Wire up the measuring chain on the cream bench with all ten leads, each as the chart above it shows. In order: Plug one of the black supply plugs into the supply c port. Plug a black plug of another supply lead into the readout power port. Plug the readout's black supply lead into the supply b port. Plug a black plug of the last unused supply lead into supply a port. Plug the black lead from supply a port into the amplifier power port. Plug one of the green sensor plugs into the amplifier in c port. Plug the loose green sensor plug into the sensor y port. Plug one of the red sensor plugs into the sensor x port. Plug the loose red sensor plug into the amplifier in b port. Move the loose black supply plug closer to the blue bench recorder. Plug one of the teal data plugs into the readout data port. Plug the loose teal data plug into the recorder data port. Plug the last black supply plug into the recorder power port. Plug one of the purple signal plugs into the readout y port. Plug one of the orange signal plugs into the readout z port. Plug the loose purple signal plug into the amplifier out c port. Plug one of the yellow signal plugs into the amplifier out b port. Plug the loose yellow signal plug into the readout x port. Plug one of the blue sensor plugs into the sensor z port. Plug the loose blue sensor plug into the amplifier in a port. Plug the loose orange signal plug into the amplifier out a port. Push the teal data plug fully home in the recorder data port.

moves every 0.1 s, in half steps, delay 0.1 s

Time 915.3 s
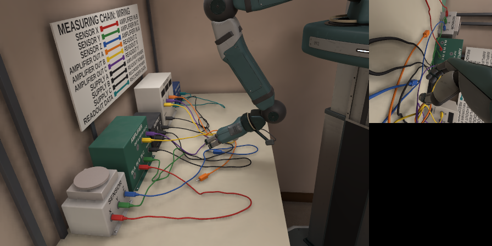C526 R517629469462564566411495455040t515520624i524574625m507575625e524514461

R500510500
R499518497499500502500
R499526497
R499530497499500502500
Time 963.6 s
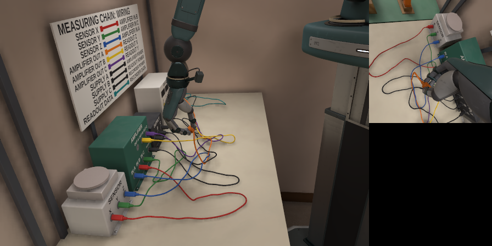C526 R493596437546585525422552467008t515537623i523560624m506560624e533459437

R468508503506440501500t503531484i498484494m499482491
R468508503506440501500
R468508503506442501500
R468508503505442503500
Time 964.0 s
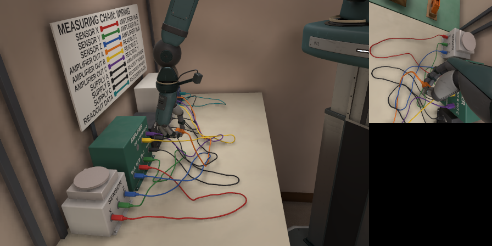C526 R485597439529584547443554438007t515537623i524559625m511560624e530463435

R470508504505440503500t502531485i497486494
R467510505506442501500t503529486i497487495
R466514506506448501500t503528487i497488495m494483492
R465522508504458502500
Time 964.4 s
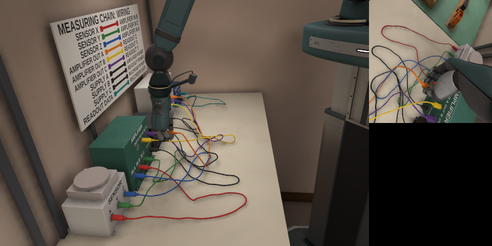C526 R477600440506581558473557422008t514537623i524559625m508560624e528467434

R464530507504468502500t503527488m497484492
R459536507502476501500t504528487i498486495
R459540507502482501500t504530486
R464538506502488501500
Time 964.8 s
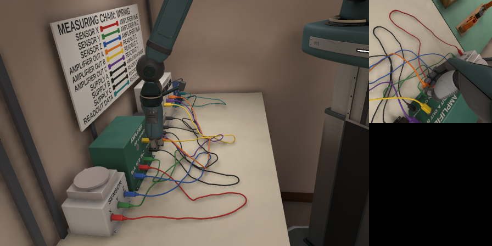C526 R468608442494580560489559420008t515536623i524559625m507559624e524478435

R471530504502490501500t503529486
R483518503t503528487
R493508501t502525489i498489495m498486493
Rt502521491i499491496m498488494
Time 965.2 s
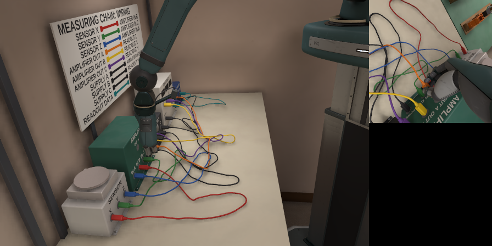C526 R464612442491579560493560420008t515536623i524559625m507559624e522484435

Rt502518493i499492497m499490495
Rt502519493m500489495
R496498500t502522491i498490497m499488494
R487498499499504502500t502523491
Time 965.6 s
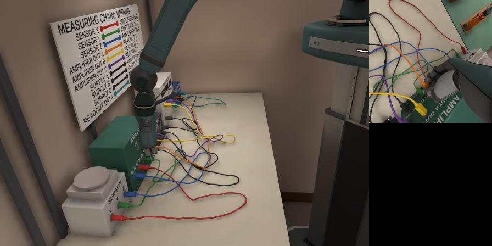C526 R463612442491579560492560420008t515536623i524560625m506559624e522484435

R483500499499506502500m499488494
R485500500
R490500502
R493500501
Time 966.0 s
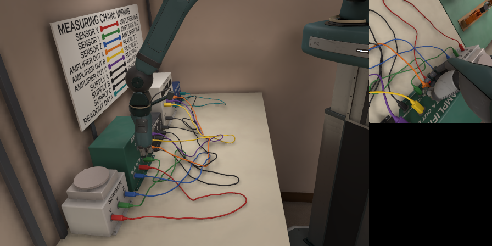C526 R460612442492580560490559420008t515536624i524560625m506559624e522486435

R493500501
R493500501
R495500502
R496498500
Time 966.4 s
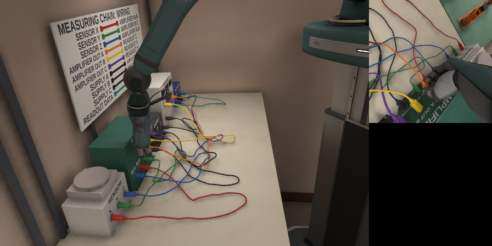C526 R459612443492580560490559420008t515536624i524560625m506559624e522487435

R496498500t502525489i498488495m499486493
Rt503528487i498486494m499485492
Rt503531485i497485494m499483492
Rt503532484m500483491
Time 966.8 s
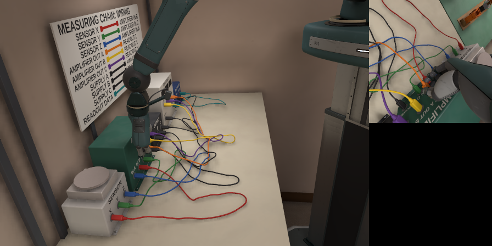C526 R459612443492580560490559420008t515536623i524559625m505559624e521487435

Ri497485494
R497500501
Rt502528487i498488495m495485492
Ri498489496
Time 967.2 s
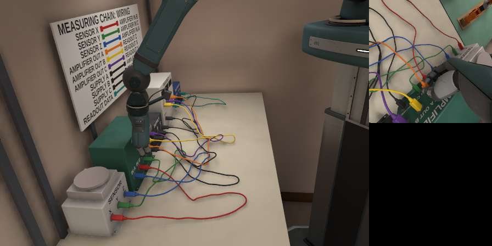C526 R459612443492580560490559420007t516536624i524557624m510559624e521487435

Rt502529486
R497500501t502528487i498490496
R492498503t502527488m498485492
R488498503t502526489m498486493
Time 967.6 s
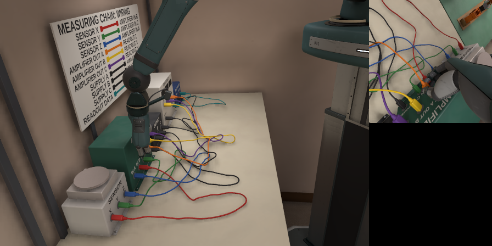C526 R459612443492580560490559420008t516536624i524559625m507559624e521488435

hold
hold
hold
R492498503
R488498503
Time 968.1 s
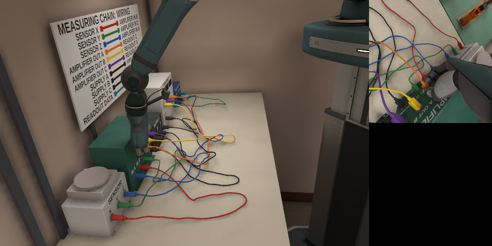C526 R458612443492580560490559420008t516536624i524559625m506559625e521488435

hold
Rt500526488
hold
hold
R487498505t500527487i498487495m499485492
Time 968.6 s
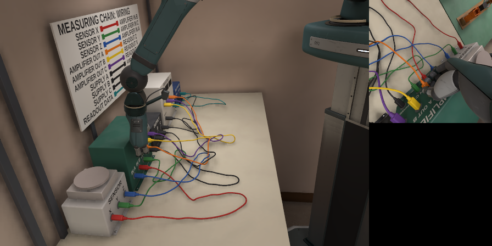C526 R457612443492580560490559420008t517537624i524560625m506559625e521489435

R484498506499502502500
R486498507
hold
Rt499528487m501484492
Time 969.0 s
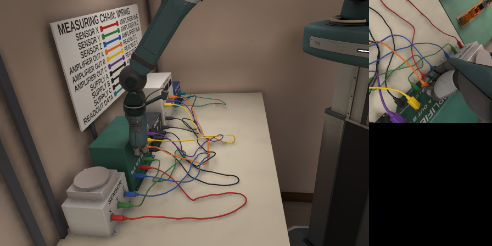C526 R457612443493580560490559420008t517537623i525560625m504560625e521489436

Ri496486495m501484491
R487498505t498528486
R484498506t498528487
R481498507
R481498507
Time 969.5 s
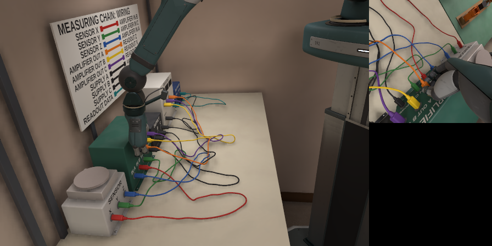C526 R456612443493580560490559420008t517537623i524560625m505560624e521490436

R486498507
hold
hold
R493500501t497527487i497484494m500483491
R497502501
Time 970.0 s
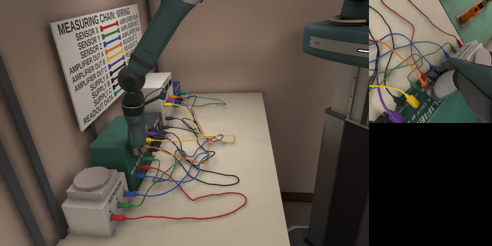C526 R456612443493580560490559420008t517538623i524561625m505560624e521490436

R497502501
hold
hold
R497500501t497515495i499493498m499492497
R500498500500498500500t501500500i500499500m500499500
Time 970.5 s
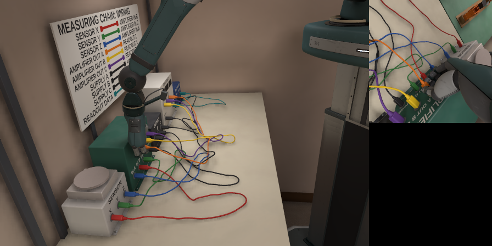C526 R456612443492580560489559420008t517537624i524560625m507560624e521490436

Rt500498500i500502500m500502500
Rt500497500i500504500m500504500
Rt499494500i500505500m500505500
Rt498493500i500504500m500505500
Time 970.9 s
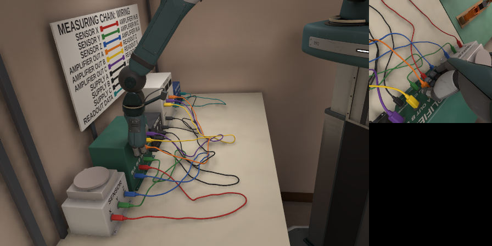C526 R456612443492580560490559420015t517534624i524563625m506563625e521489436

Rt498495500i500501500m500502500
hold
R501498498
R508488493500498500500
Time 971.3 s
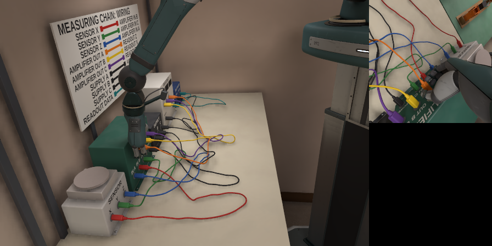C526 R456612443492580560490559420023t515528624i524565625m507566625e521489435

R518476484t500493501i500507500m500506501
R536462479500498500500t500492501i500509500m500508501
R551452480t500493500
R562450495498508504500
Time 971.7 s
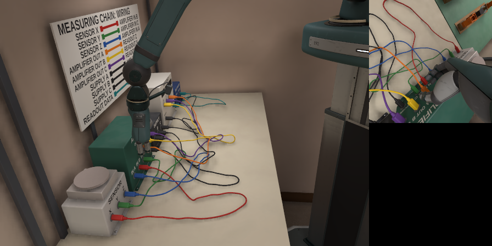C526 R463604439490580560491559420038t515521625i524573625m507573626e524477433

R565456517497522507500
R558466540495538511500
R552478559494548513500
R550484569491554514500
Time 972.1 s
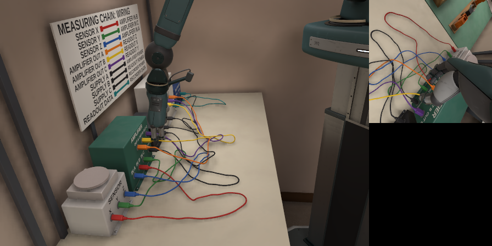C526 R476597447499581558466555423040t515519624i524574625m507574626e530463438

R548484573491556514500
R545484574491556515500
R545486574491556515500
R545486574491556515500
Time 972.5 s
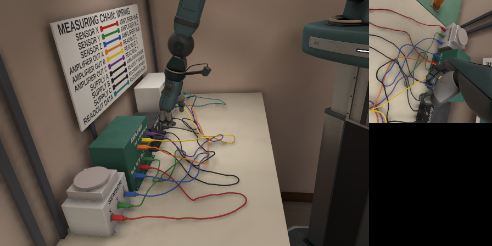C526 R487593462513586550430544443040t515519624i524574625m507574626e536456448

R547486575492554518500
R548486573492554518500
R548486573490556517500
R547486575492556518500
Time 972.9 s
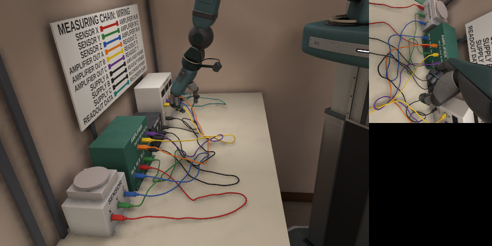C526 R497590477519591536408529475040t515519624i524574625m507574626e542451458

R547486575491554520500
R548486573491554520500
R550488574491554520500
R550488574493554521500
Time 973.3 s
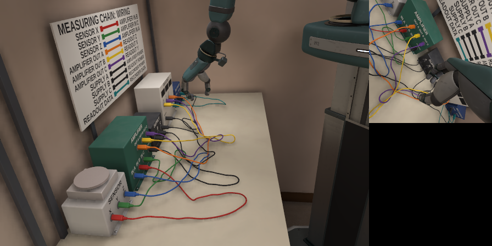C526 R507588491517596521402514514040t515519624i524574625m507574626e549448468

R552486573492552523500
R552486573494552523500
R552488573493552525500
R552488573493552525500
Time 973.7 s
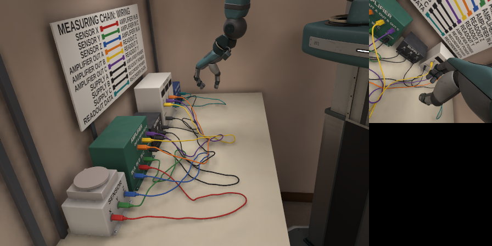C526 R517585506505599510415499552040t515519624i524574625m507574626e556447477

R554488574493552525500
R557486573494552528500
R557486573495550529500
R557488573497550530500
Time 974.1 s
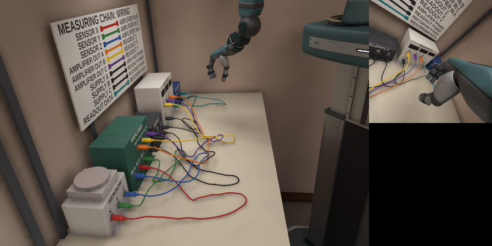C526 R528582521486599506443487581040t515519624i524574625m507574626e564447485

R557490573496550531500
R558490571496548531500
R555490567499544530500
R546490557501536527500
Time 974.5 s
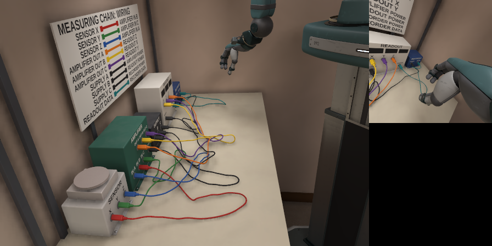C526 R537579535468594511475481595040t515519624i524574625m507574626e570449491

R535494543500526520500
R521498525500514509500
hold
hold
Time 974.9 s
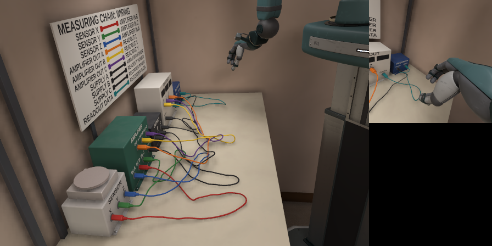C526 R543578542459590516494479598040t515519624i524574625m507574626e575451496

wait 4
R502500501
hold
hold
hold
R497500497 B500500499
R495500496 B501500495
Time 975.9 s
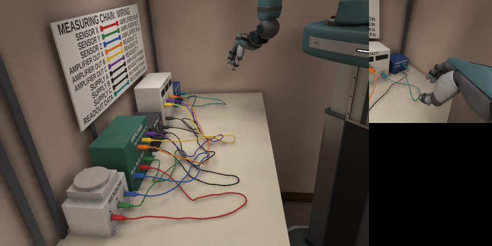C526 R543578542460590517493479598040t515519624i524574625m507574626e575451496

B502500490
B502500489
R497500497500498500500 B501500492
R495498496
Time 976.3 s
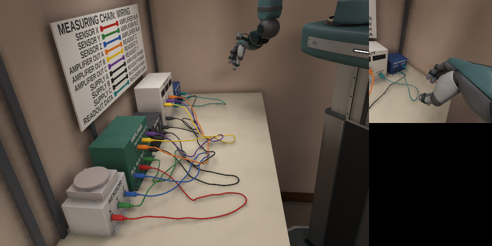C526 R545578544460590517495479598040t515519624i524574625m507574626e576451497

R492498494502498501500
R492500494500498500500
R493502495500498500500
hold
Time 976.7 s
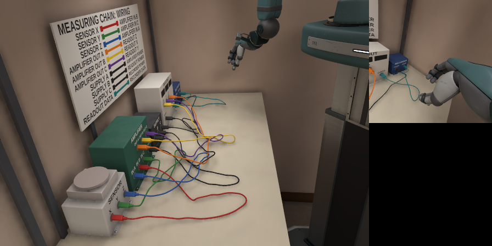C526 R543578543459590517494479597040t515519624i524574625m507574626e575451496

R499500497
hold
hold
hold
R488500473497496501500t500506500i500495500m500494500
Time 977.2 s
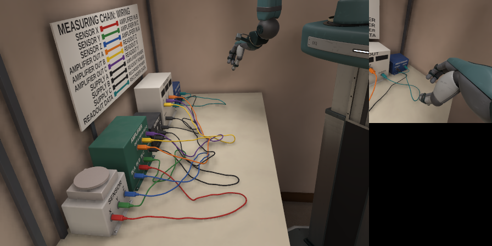C526 R543578542459590517494478597040t515519624i524574625m507574626e575451496

R474500443496492505500
R462500416493488506500t500505500i500495500m500495500
R453500397491484507500t500504499m500497499
R446500388489482506500t501514496i499493498m500493497
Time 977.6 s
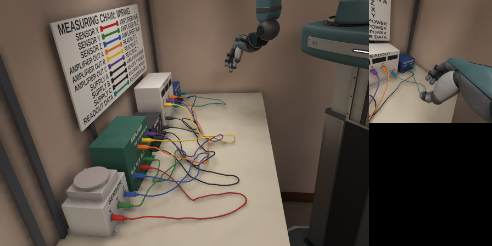C526 R537578528456589511488482598028t515525624i524569625m507568626e568450491

R441500383489478506500t500503499i499498499m500497499
R435500383489476506500t501508498i499495499m500495499
R430500383487474505500t499493502i500502501m500504501
R429500382488474503500m500504501
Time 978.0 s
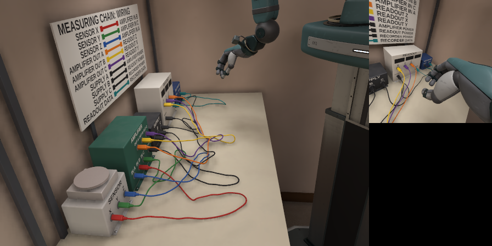C526 R525578503451587496473489596015t516534622i523564624m507563624e557449480

R429500382488472503500i501503501
R431500381486472503500
R436500381487474501500
R443500380487474501500
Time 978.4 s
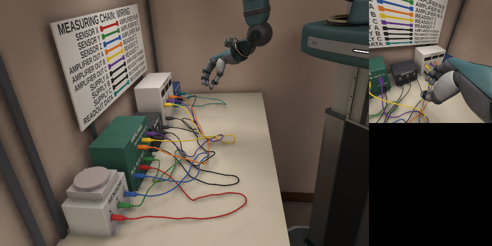C526 R511578478453585478454497589026t515526624i524567625m507567625e547448465

R450500378487474501500
R457500382489474500500
R464500387490476498500
R469498404490482498500
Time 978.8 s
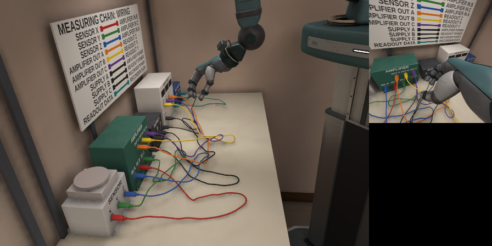C526 R501578453459583463438504578026t515526624i524567625m507567625e542447450

R477498427492486499500
R488500458
R494500482
hold
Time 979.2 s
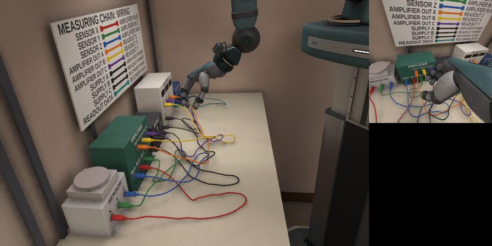C526 R497578440463582456432508573026t515526624i524567625m507567625e542446444

hold
R501500498500500500500
hold
R500500500 B500500498
B501500493
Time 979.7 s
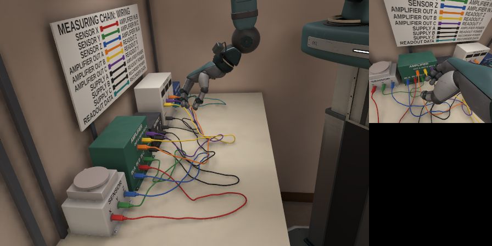C526 R497578440463582456432508573026t515526624i524567625m507567625e542446444

B502500485
B504500476
R499500502 B505500468
B506500461
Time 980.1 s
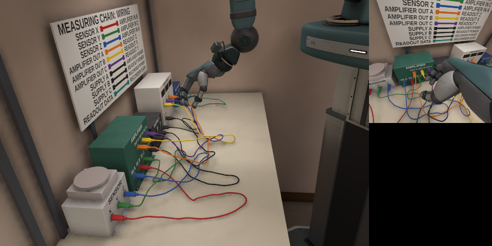C526 R496578446461582458436508576026t515526624i524567625m507567625e540446448

B507500455
B508500448
B509500442
R500500502 B510499436
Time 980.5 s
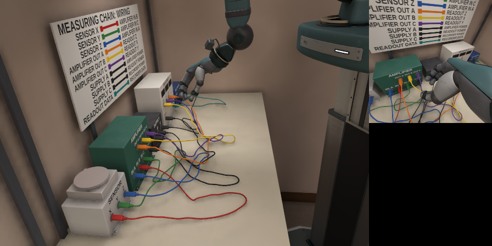C526 R495578463455582464448508585026t515526624i524567625m507567625e539446459

B511499431
B512499428
B512499425
B512499422
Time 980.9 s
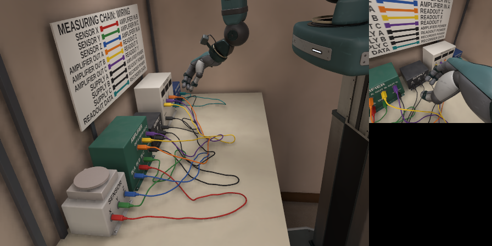C526 R498578487448582475467508594026t515526624i524567625m507567625e540446475

B512499420
R502500502 B513499418
B513499417
B513499418
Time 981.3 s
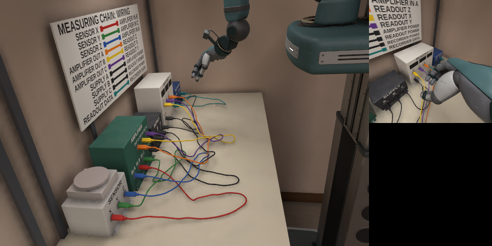C526 R507578514444582488491508599026t515526624i524567625m507567625e545446492

B513499419
B512499422
B512499424
B511499428
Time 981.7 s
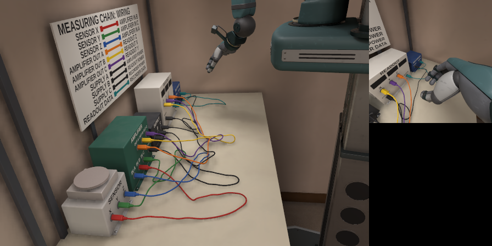C526 R523578537443582502516508598026t515526624i524567625m507567625e554446506

R500500500 B511499432
B510499436
B509499442
B508499448
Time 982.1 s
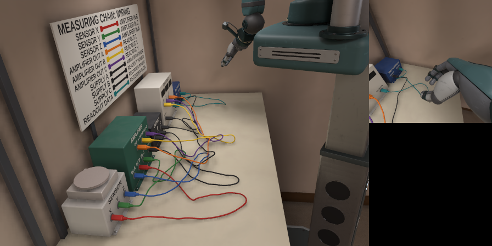C526 R540578553444582514535508593026t515526624i524567625m507567625e564446516

B507499455
R500500500 B506499461
B505499469
B504500476
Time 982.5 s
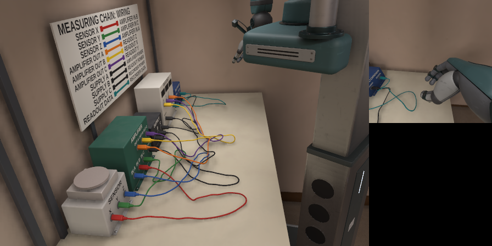C526 R552578562446582521547508588026t515526624i524567625m507567625e570446521

B502500484
R498500499 B501500492
hold
hold
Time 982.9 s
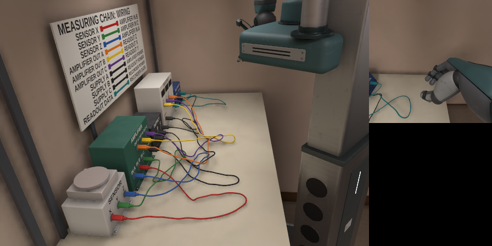C526 R556578564447582523551508586026t515526624i524567625m507567625e572447523

R495502503
R478510518500494500500
R454522537498490499500
R429534558498486499500
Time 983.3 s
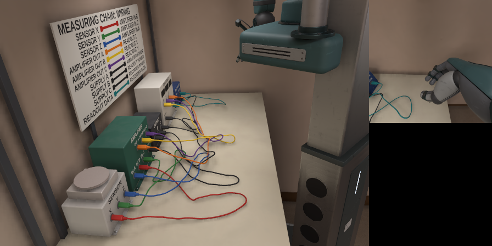C526 R553580567447582521548509587026t515526624i524567625m507567625e569449524

R410540571498482499500
R402542578498482499500
R398544579498484499500
R398546579500484500500
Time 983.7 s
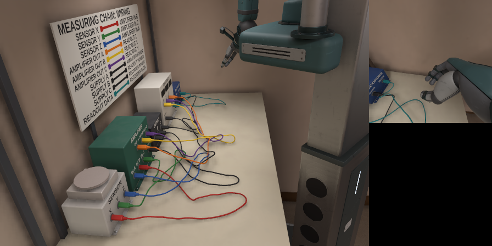C526 R533589582445583513537510592026t515526624i524567625m507567625e558460530

R400546581500486500500
R401544579498488499500
R404544576498488499500
R415544565500490500500
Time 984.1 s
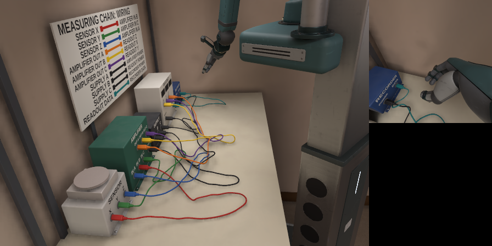C526 R511599599445583506527511596026t515526624i524567625m507567625e549477534

R428548552500492500500
R445552535502494501500
R462554521502496501500
R474556510502496501500
